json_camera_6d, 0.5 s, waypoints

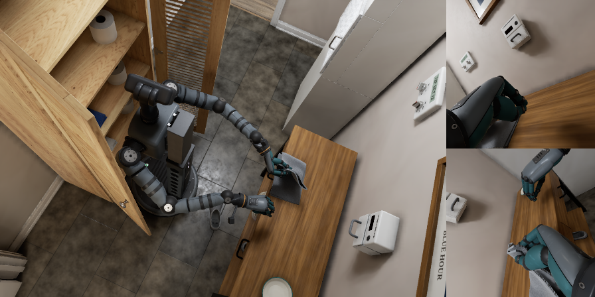R 312 106 1573, 95 30 8, -29 95 -4, 3, tips 11 36 125, 20 54 126, 3 53 127, -13 48 122, -28 49 109. L 212 301 1519, 57 49 66, -81 20 55, 0, tips 14 -40 124, 22 -49 125, 5 -50 125, -13 -51 122, -27 -53 109. Camera 2402, 13 -37 -92
{"right": {"position": [0.312, 0.106, 1.573], "rotation": [0.083, -0.012, -0.997, -0.295, 0.955, -0.036], "gripper": 0.003, "thumb": [0.011, 0.036, 0.125], "index": [0.020, 0.054, 0.126], "middle": [0.003, 0.053, 0.127], "ring": [-0.013, 0.048, 0.122], "little": [-0.028, 0.049, 0.109]}, "left": {"position": [0.212, 0.301, 1.519], "rotation": [-0.139, 0.849, -0.509, -0.808, 0.200, 0.554], "gripper": 0.000, "thumb": [0.014, -0.040, 0.124], "index": [0.022, -0.049, 0.125], "middle": [0.005, -0.050, 0.125], "ring": [-0.013, -0.051, 0.122], "little": [-0.027, -0.053, 0.109]}}

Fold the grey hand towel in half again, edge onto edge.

{"right": {"position": [0.289, 0.171, 1.615], "rotation": [-0.052, 0.234, -0.971, -0.405, 0.884, 0.235], "gripper": 0.000, "thumb": [0.016, 0.055, 0.119], "index": [0.020, 0.043, 0.122], "middle": [0.004, 0.046, 0.123], "ring": [-0.012, 0.045, 0.121], "little": [-0.028, 0.048, 0.109]}, "left": {"position": [0.212, 0.301, 1.519], "rotation": [-0.138, 0.849, -0.510, -0.808, 0.200, 0.554], "gripper": 0.000, "thumb": [0.014, -0.043, 0.122], "index": [0.022, -0.051, 0.125], "middle": [0.004, -0.049, 0.125], "ring": [-0.013, -0.052, 0.122], "little": [-0.028, -0.053, 0.109]}}
